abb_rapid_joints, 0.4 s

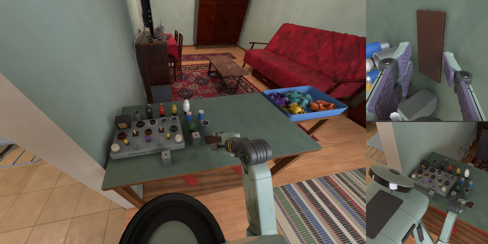R joints 119 41 -68 142 -115 93 -88, 559 -252 40, 71 0 -71, -71 0 -71, 40. Torso joints 618. Base. Camera 236 -15 530, 69 -13 -71, -18 -98 0
MoveAbsJ [119.2,41.1,-68.1,142.5,-115.3,93.4,-88.4], vmax, fine, tool0;
g_MoveTo 40.0;
Set_torso [618.2];
Set_base [0.0,0.0,0.0];

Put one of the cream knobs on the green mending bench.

MoveAbsJ [120.1,41.0,-67.8,143.0,-114.4,93.8,-88.6], vmax, fine, tool0;
Set_base [-0.1,0.2,0.0];
